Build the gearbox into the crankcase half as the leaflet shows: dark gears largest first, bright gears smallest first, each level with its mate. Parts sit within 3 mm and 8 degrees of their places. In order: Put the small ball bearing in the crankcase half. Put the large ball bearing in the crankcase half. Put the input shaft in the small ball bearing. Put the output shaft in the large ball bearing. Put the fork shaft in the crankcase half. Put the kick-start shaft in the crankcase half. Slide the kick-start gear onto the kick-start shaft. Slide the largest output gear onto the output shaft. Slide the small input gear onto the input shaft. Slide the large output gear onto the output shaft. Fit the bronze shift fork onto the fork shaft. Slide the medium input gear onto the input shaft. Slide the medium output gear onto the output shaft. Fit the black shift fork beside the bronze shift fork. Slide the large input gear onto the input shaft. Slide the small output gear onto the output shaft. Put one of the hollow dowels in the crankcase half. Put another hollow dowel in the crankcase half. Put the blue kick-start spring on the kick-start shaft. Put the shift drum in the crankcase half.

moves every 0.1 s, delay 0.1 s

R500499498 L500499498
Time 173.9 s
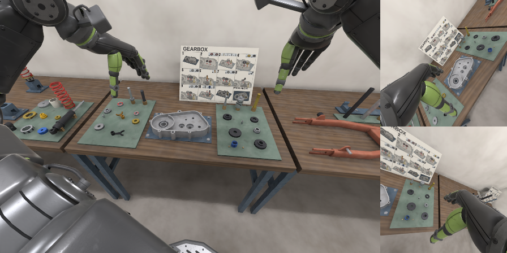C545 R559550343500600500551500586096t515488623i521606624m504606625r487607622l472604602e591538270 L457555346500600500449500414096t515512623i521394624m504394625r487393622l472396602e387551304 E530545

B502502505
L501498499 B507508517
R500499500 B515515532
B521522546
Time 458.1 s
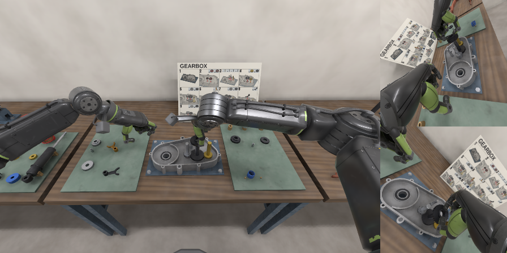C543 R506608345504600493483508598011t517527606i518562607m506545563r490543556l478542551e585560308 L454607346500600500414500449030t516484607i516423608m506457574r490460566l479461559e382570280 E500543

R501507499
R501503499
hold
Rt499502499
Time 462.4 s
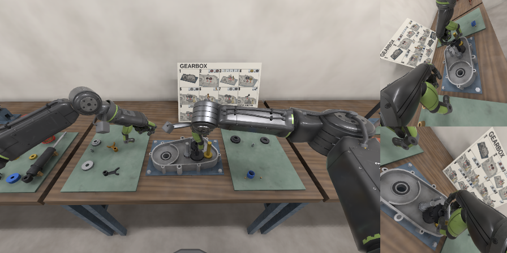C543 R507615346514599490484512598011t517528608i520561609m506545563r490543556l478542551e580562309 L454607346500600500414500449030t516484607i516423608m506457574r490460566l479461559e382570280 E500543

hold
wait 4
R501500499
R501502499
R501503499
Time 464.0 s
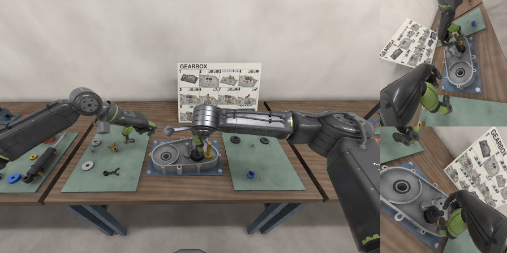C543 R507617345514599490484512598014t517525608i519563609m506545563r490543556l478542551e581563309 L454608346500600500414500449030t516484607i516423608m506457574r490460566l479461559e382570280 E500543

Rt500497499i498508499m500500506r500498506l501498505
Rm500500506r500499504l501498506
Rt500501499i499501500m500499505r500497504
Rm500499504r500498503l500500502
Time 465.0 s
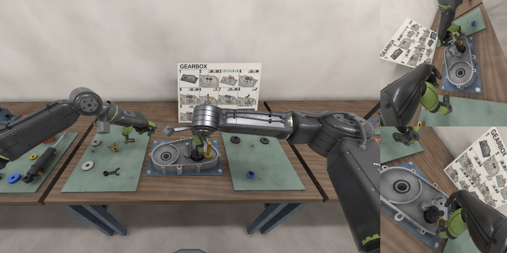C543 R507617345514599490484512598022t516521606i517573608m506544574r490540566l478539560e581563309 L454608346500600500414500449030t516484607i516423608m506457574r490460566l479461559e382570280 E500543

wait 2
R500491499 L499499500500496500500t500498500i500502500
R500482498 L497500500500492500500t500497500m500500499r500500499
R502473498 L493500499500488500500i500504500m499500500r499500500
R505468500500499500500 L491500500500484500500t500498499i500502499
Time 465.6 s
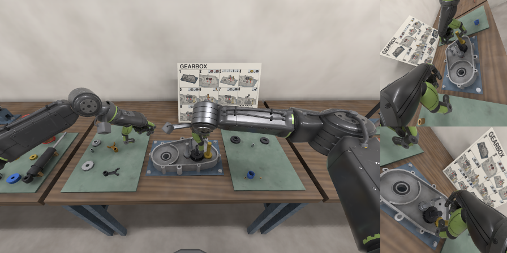C543 R507614345514599490484512598022t516521606i517573608m506544574r490540566l478539560e580561309 L453608346500600500418500443028t516482607i516424608m506456574r490460566l479461559e381570279 E500543

R513474500501495502500 L490501500500483500500t501496499i501504499m500500497r500499498l500500498
R522484499502491504500 L491502501500483500500t501496500i501504500m501500500r500499500l500500501
R530493499502488505500 L492502502501482501500r500500501l500500501
R532497499502487505500 L492502501501482501500t500498500i500502501m500500502
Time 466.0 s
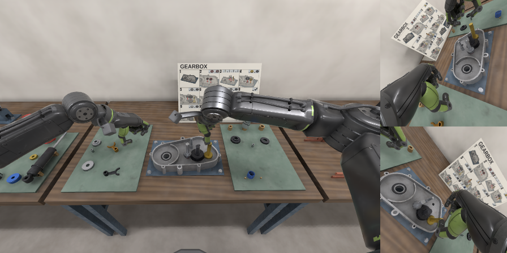C543 R513603345512599493477510597022t516521606i517573608m506544574r490540566l478539560e588557307 L449609347501600500434500425021t517478606i517429607m506457572r490459565l479461559e379569276 E500543

R533499498502486505500e540502474 L490502501500483500500t500498500
R532499498502486505500 L489501501500483500500t500500499i500502499m500500499r500500499l500500499e498500497
R533500498502487505500 L489501501500483500500t500499500i500501500m499500500r501500500l501500500
R533501499502487505500 L490500502500483500500i500499500m500500501r501500500
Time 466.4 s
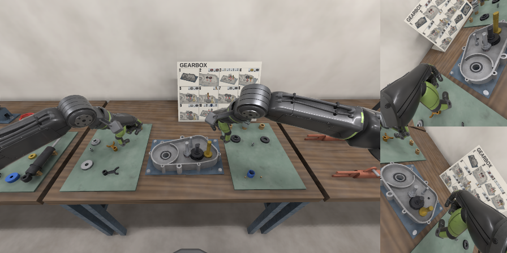C543 R526602345505600497456505590022t516521606i517573608m506544574r490540566l478539560e605557295 L444609348500600500457500410018t517476606i517431608m506457574r490460566l478461560e377568274 E500543

R534508500501486504500 L491504501499482500500i500499500m500500501r500500501
R533511501501486502500 L492502502500483500500r499500500
R532515501500485500500 L491502502500483501500
R530515500500485500500 L490502503500483501500
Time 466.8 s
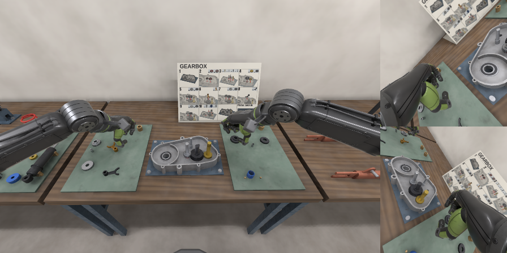C543 R540606346500600500438500579022t516521606i517573608m506544574r490540566l478539560e617561283 L439611349501600500482500402017t517475606i517430607m506457575r490460566l479461560e377570274 E500543

R526513500500488500500 L490502503500483500500
R520509500500491500500 L490502503500482500500
R513506500500494500500 L490503502500482500500
R509503500500496500500 L489504502500483500500
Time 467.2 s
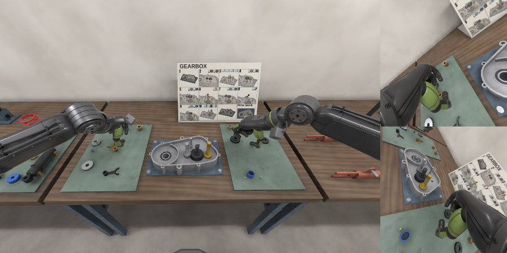C543 R551612346500600500425500566022t516521606i517573608m506544574r490540566l478539560e621563276 L435613350501600500509500400017t517475606i517430607m506457575r490460566l479461560e378571275 E500543

R505501500 L489504501499483500500
L491504501499483500500
L492503502500483501500e506500509
L491503502500483501500
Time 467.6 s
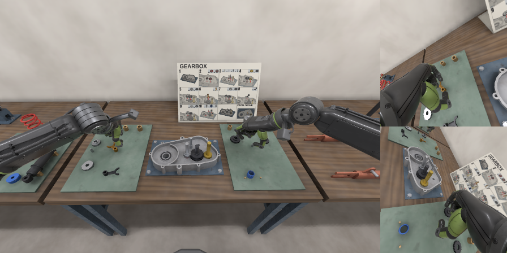C543 R554613347500600500422500563022t516521606i517573608m506544574r490540566l478539560e622563275 L430615351501600499535499406017t517475606i517430607m506457575r490460566l479461560e380573278 E500543

L491502502500483500500
L491504501499483500500
L490503501499482500500
L491503502500483500500
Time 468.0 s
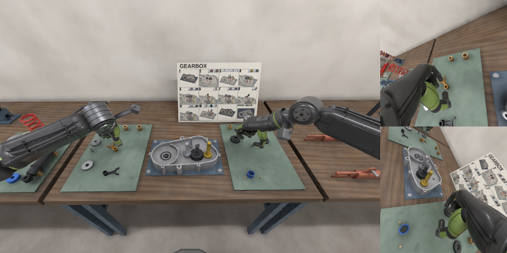C543 R554613347500600500423500563022t516521606i517573608m506544574r490540566l478539560e622563275 L426616353501600499559498419017t517475606i517430607m506457575r490460566l479461560e383573281 E500543

L492503501500483500500
L493504500500483500500
L493504500500483500500
L494505500500483500500
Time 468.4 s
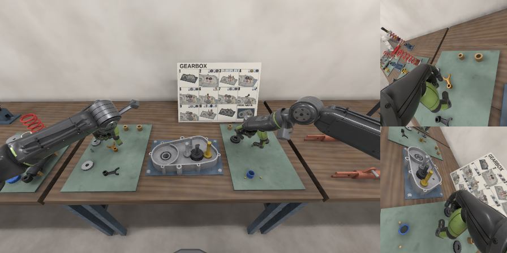C543 R554613347500600500423500563022t516521606i517573608m506544574r490540566l478539560e622563275 L422618353502600499578498438017t517475606i517430607m506457575r490460566l479461560e386575284 E500543

L494505500500482500500
L494505500500482500500
L494504500500483500500e509501508
L494505500499483500500
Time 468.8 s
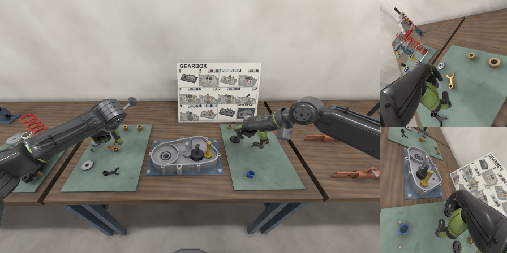C543 R554613347500600500423500563022t516521606i517573608m506544574r490540566l478539560e622563275 L420621354503600499592497461017t517475606i517430607m506457575r490460566l479461560e390578287 E500543

L494505501500483500500e509499508
L495506501500483500500e508496509
L495505500500483500500e507494509
L495507500500484499500e507495508
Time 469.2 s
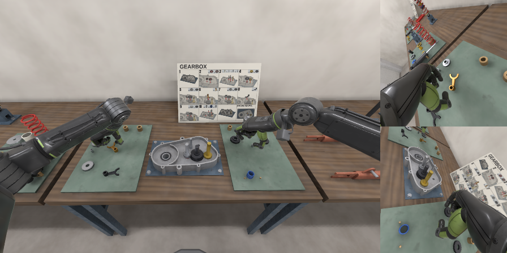C543 R554613347500600500423500563022t516521606i517573608m506544574r490540566l478539560e622563275 L417624354503600500599497486017t517475606i517430607m506457575r490460566l479461560e394578291 E500543

L497512501500490499500e505496505
L500517500e503498504
L500515499
L499510499
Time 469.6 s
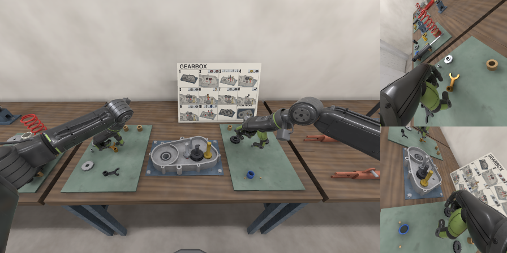C543 R554613347500600500423500563022t516521606i517573608m506544574r490540566l478539560e622564275 L416630355504600500600496502017t517475606i517430607m506457575r490460566l479461560e395576293 E500543

hold
L500501499
hold
hold
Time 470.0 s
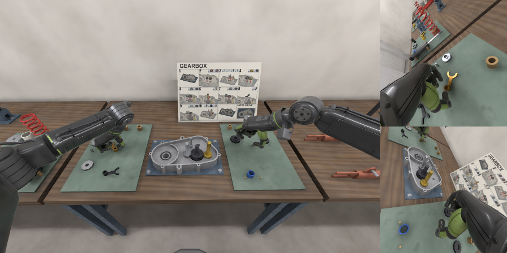C543 R554613347500600500423500563022t516521606i517573608m506544574r490540566l478539560e622563275 L416632355504600500600496502017t517475606i517430607m506457575r490460566l479461560e396576293 E500543

hold
hold
R499499499
R498499499
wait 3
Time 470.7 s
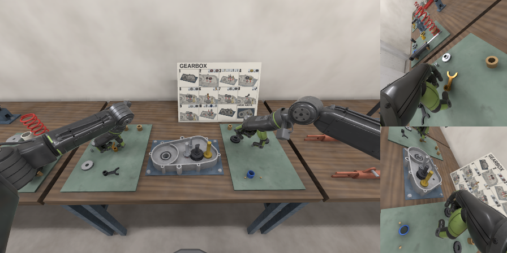C543 R554613347500600500423500563022t516521606i517573608m506544574r490540566l478539560e622563275 L416632355504600500600496502017t517475606i517430607m506457575r490460566l479461560e396576293 E500543

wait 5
L500503499
L501507499
L501509498
L501509498
L500508499
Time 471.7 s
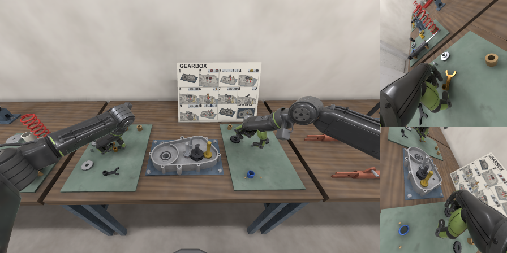C543 R554613347500600500423500563022t516521606i517573608m506544574r490540566l478539560e622563275 L416635354504600500600496502017t517475606i517430607m506457575r490460566l479461560e396578293 E500543

L499505499
L499503499
L499502499
hold
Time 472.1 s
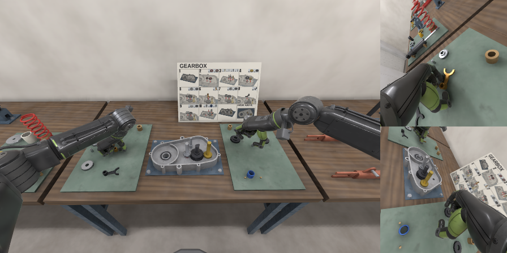C543 R554613347500600500423500563022t516521606i517573608m506544574r490540566l478539560e622563275 L416638354504600500600496502017t517475606i517430607m506457575r490460566l479461560e396579293 E500543

Lt501495500i500504501
hold
Li500504501
L500500499500500500500i500504501
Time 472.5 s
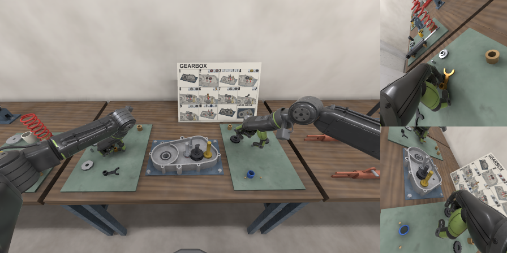C543 R554613347500600500423500563022t516521606i517573608m506544574r490540566l478539560e622563275 L416638354504600500600496502011t517471606i517434607m506457575r490460566l479461560e396579293 E500543

Lt500499500i501505500
Lt500498500i501505500
Lt500497500i501505500
Lt500498500i499500500
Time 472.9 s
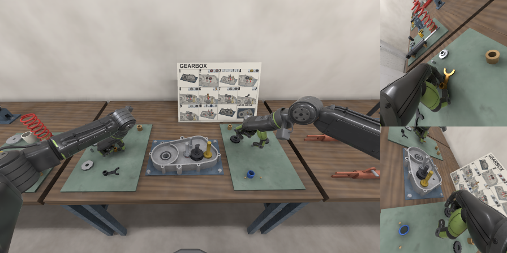C543 R554613347500600500423500563022t516521606i517573608m506544574r490540566l478539560e622563275 L416638354503600500600497502007t518469607i518438607m506457575r490460566l479461560e396579293 E500543

Lt500500499i500501499m500500499r500500499l500500499
Lt500498498i500503498m500500497r500500497l500500498
Lt501497498i501505498l500500497
Lt501496499i501505499m500500497r500500497
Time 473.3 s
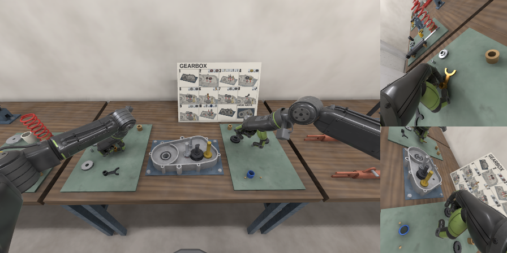C543 R554613347500600500423500563022t516521606i517573608m506544574r490540566l478539560e622563275 L416638354503600500600497502005t517468606i518439607m506457573r490460564l479461558e396579293 E500543

Li501505499m500500497r500500497l501499497
Lt500496499m500500497r500500497
Lt500495498i501505498m500500497r500500497l501499498
Lm500500497r500499497l500500498
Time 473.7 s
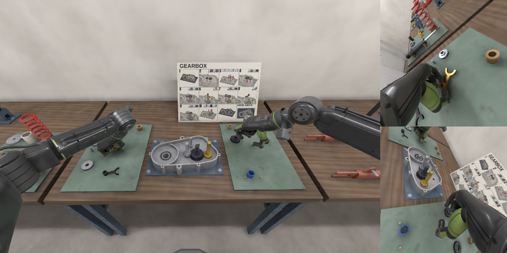C543 R554613347500600500423500563022t516521606i517573608m506544574r490540566l478539560e622563275 L416638354503600500600497502005t518467606i519440607m506456569r490460561l479460555e396579293 E500543

L500498499
L500495499m500500497r500499497l500500498
L500492499
L500490499
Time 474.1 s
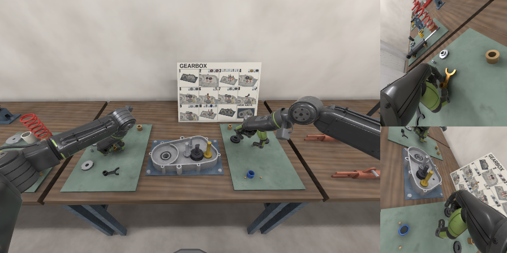C543 R554613347500600500423500563022t516521606i517573608m506544574r490540566l478539560e622563275 L416637354504600500600496502004t518467606i519440608m506456565r490459558l479460553e396579293 E500543

L500489500i500506498m500499498r500499499l500499499
L500490500
L500494500
Li501506497m500499499r499498499
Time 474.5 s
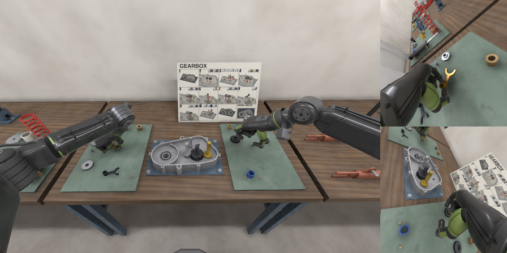C543 R554613347500600500423500563022t516521606i517573608m506544574r490540566l478539560e622563275 L416633354504600500600496502005t518467606i518440608m506455563r490458556l478459551e396578293 E500543

hold
hold
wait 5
L500495498500504500500
L500491498500508500500e495492498
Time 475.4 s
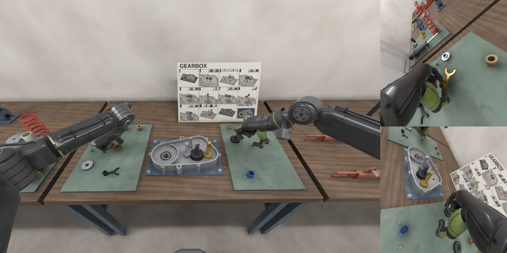C543 R554613347500600500423500563022t516521606i517573608m506544574r490540566l478539560e622563275 L417633354504600500600496501005t518467606i518440608m506455562r489457556l478459551e396577293 E500543

L501487499500511500500
R500499499 L502484500500515500500
L502484499500517500500
L501484499500517500500
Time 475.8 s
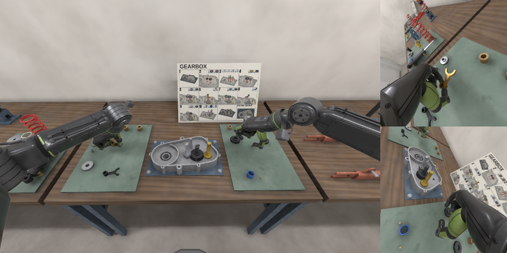C543 R554613347500600500423500563022t516521606i517573608m506544574r490540566l478539560e622563275 L417628354503600499598497481005t518467606i518440608m506455562r489457556l478459551e393575291 E500543

L501483500500516500500
L501483499500516500500
L504485500501517499500
L507488500501517500500
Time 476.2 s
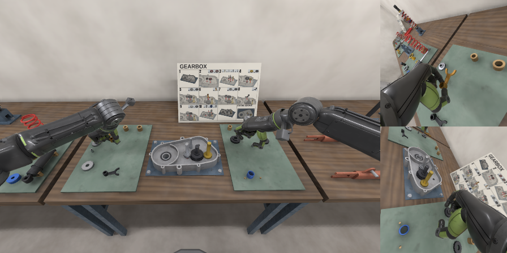C543 R554613347500600500423500563022t516521606i517573608m506544574r490540566l478539560e622563275 L418622354503600498590497457005t518467606i518440608m506455562r489457556l478459551e388571288 E500543

L510490500500516500500
L511492499500516500500t500497499i502507496e496493497
L512493499500517500500
L512493499500517500500
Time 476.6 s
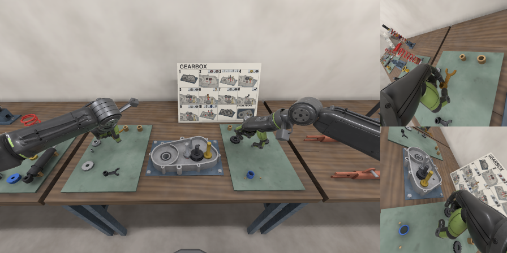C543 R554613347500600500423500563022t516521606i517573608m506544574r490540566l478539560e622563275 L422618355502600498576497436005t518467606i519440608m506455562r489457556l478459551e386568286 E500543

L513493499500517499500
L514493499500516499500
L514493499500516500500
L513493500501517500500
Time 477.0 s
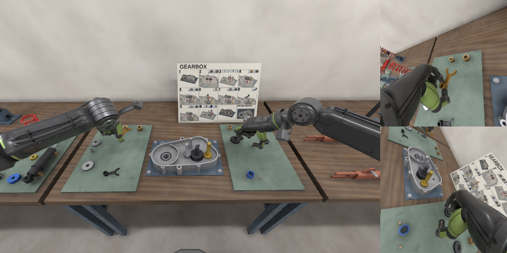C543 R554614347500600500423500563022t516521606i517573608m506544574r490540566l478539560e622563275 L428616355502600497557496418005t518467606i519440608m506455562r489457556l478459551e384567284 E500543

L513493500501517499500
L513492500500516499500
L513492500500516500500
L514493501500517500500
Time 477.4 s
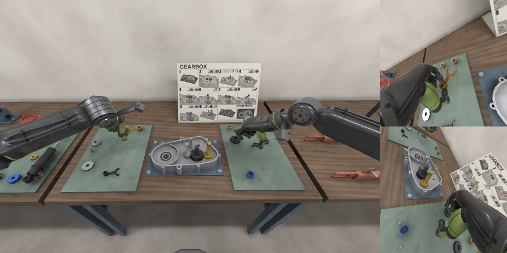C543 R554613347500600500423500563022t516521606i517573608m506544574r490540566l478539560e622563275 L434613355501600497535496406005t518467606i519441608m506455562r489457556l478459551e383566283 E500543

L514494500500517500500e500495501
L515494499500517500500
L515495498501516499500
L515496499501516499500
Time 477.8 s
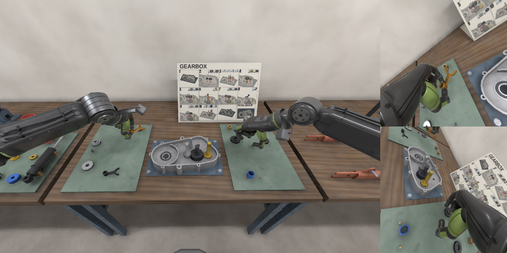C543 R554613347500600500423500563022t516521606i517573608m506544574r490540566l478539560e622563275 L441610355500600496509496400005t518467606i519441608m506455562r489457556l478459551e383564283 E500543

L513497499500517500500
L513496500500517500500
L514496500500517500500
L514497499500516499500
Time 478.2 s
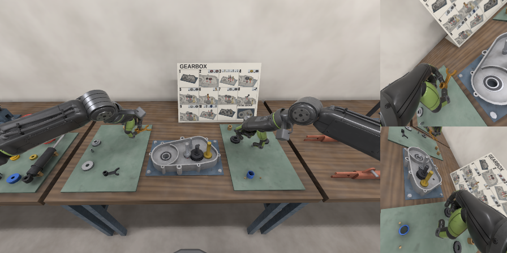C543 R554613347500600500423500563022t516521606i517573608m506544574r490540566l478539560e622563275 L447609356499600497484497401005t518467606i519441608m506455562r489457556l478459551e383564284 E500543

L514497499500516499500
L514498500500517500500
L514497500500517500500
L513497500500516500500e505497506
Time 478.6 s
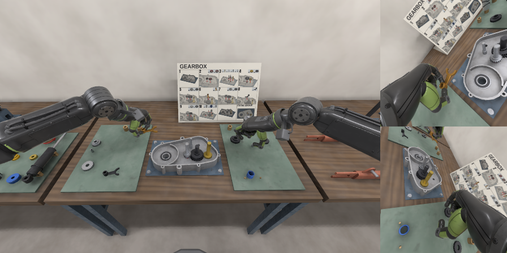C543 R554613347500600500423500563022t516521606i517573608m506544574r490540566l478539560e622563275 L453609356498600497459496409005t518467606i519441608m506455562r489457556l478459551e385565286 E500543

L514497499501516500500
L515497499501517499500
L515497499500517499500
L514496499500516500500
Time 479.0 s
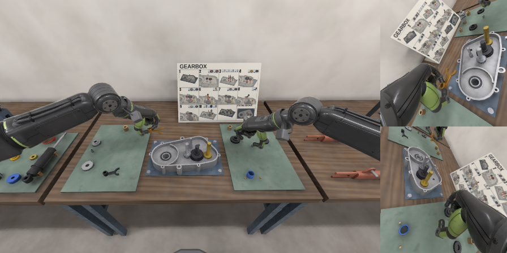C543 R554613347500600500423500563022t516521606i517573608m506544574r490540566l478539560e622563275 L460608356498600498437497422005t518467606i519441608m506455562r489457556l478459551e387564288 E500543

L516497499500516500500
L517498499500517500500
L518499499500517500500
L519499500500516500500
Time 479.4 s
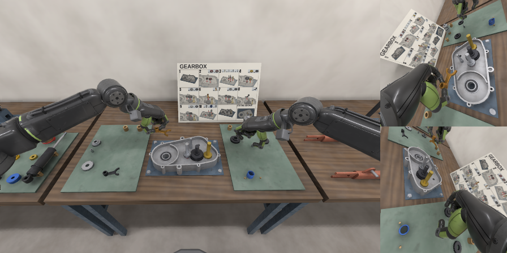C543 R554613347500600500423500563022t516521606i517573608m506544574r490540566l478539560e622563275 L467607356497600498419496441005t518467606i519441608m506455562r489457556l478459551e392565293 E500543

L519499500500516499500
L518498499500517499500
L517498499500517500500
L517498499500516500500e519498513
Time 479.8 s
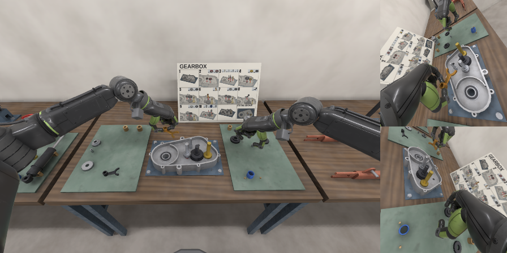C543 R554613347500600500423500563022t516521606i517573608m506544574r490540566l478539560e622563275 L475607356497600499407497463005t518467606i519441608m506455562r489457556l478459551e399566298 E500543

L518498500500516500500
L518498500500517500500
L519499499500517500500
L519500498501516500500
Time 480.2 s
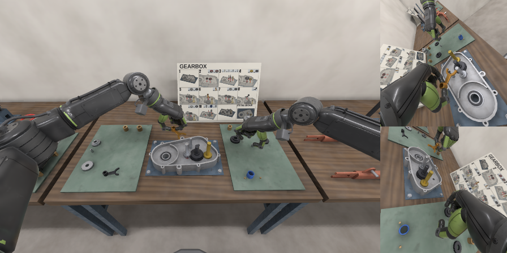C543 R554613347500600500423500563022t516521606i517573608m506544574r490540566l478539560e622563275 L483607357497600499401497488005t518467606i519441608m506455562r489457556l478459551e407566303 E500543

L518499498501516500500
L519499498500516500500
L523501499500514500500
L525505499500510500500
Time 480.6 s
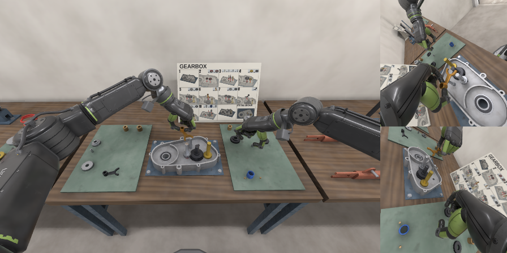C543 R554613347500600500423500563022t516521606i517573608m506544574r490540566l478539560e622563275 L492607356497600500401496513005t518467606i519441608m506455562r489457556l478459551e418567308 E500543

L518511499500505500500
L509514499
L502513499
L499509499
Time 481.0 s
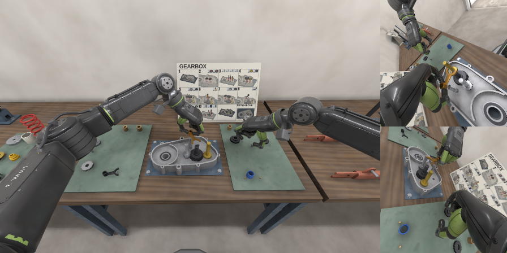C543 R553613346500600500423500563022t516521606i517573608m506544574r490540566l478539560e621563275 L499612356496600500402496520005t518467606i519441608m506455562r489457556l478459551e427569310 E500543

L499504500
hold
hold
L499499498
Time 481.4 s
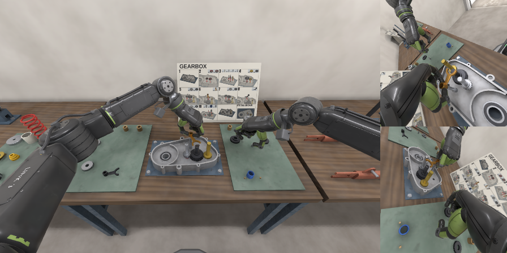C543 R554613346500600500423500563022t516521606i517573608m506544574r490540566l478539560e622563275 L499614357496600500402496519005t518467606i519441608m506455562r489457556l478459551e427570310 E500543

hold
hold
L499499499500501500500
Lt501496499i500506496
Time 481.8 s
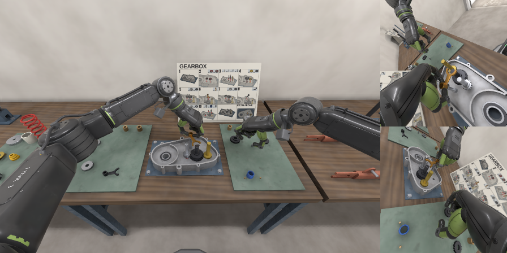C543 R554613346500600500423500563022t516521606i517573608m506544574r490540566l478539560e622563275 L499615356496600501402496519005t518467606i519441608m506455562r489457556l478459551e427570310 E500543

hold
hold
L499500499502498498500e494499499
L499501500504497496500
